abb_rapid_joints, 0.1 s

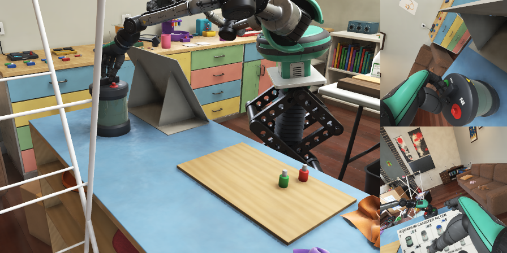R joints 61 46 -27 109 -89 60 -130, 521 -67 393, -14 85 -51, 97 22 12, 96, tips 15 -12 123, 21 106 124, 4 106 125, -13 107 122, -28 104 102. L joints -52 133 45 80 118 -30 -37, 669 288 197, 28 22 -93, -66 75 -2, 11, tips 15 -34 124, 23 -59 125, 6 -59 125, -10 -42 56, -22 -42 50. Torso joints 224. Base. Camera 309 1463 526, 6 -92 -39, -100 -7 1
T_ROB_R: MoveAbsJ [61.1,46.2,-27.2,109.3,-88.7,59.9,-130.3], vmax, fine, tool0;
T_ROB_R: g_MoveTo 96.0;
T_ROB_R: Set_thumb [15.0,-12.0,123.1];
T_ROB_R: Set_index [21.1,105.6,124.2];
T_ROB_R: Set_middle [4.0,106.2,125.3];
T_ROB_R: Set_ring [-12.5,106.7,121.6];
T_ROB_R: Set_little [-28.1,104.4,102.2];
T_ROB_L: MoveAbsJ [-52.2,132.8,45.3,79.6,118.0,-30.2,-37.5], vmax, fine, tool0;
T_ROB_L: g_MoveTo 10.6;
T_ROB_L: Set_thumb [14.9,-33.8,123.7];
T_ROB_L: Set_index [23.3,-59.4,125.0];
T_ROB_L: Set_middle [6.0,-59.3,125.1];
T_ROB_L: Set_ring [-9.8,-42.4,55.7];
T_ROB_L: Set_little [-21.9,-41.9,50.5];
Set_torso [223.8];
Set_base [0.0,0.0,0.0];

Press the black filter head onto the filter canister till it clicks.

T_ROB_L: MoveAbsJ [-52.2,132.8,45.2,79.7,117.9,-30.2,-37.4], vmax, fine, tool0;
T_ROB_L: g_MoveTo 11.2;
T_ROB_L: Set_thumb [14.9,-32.7,123.7];
T_ROB_L: Set_index [23.1,-60.3,125.0];
T_ROB_L: Set_middle [5.9,-60.2,125.0];
T_ROB_L: Set_ring [-9.9,-41.8,56.0];
T_ROB_L: Set_little [-21.2,-41.1,50.9];
Set_base [0.0,0.1,0.0];
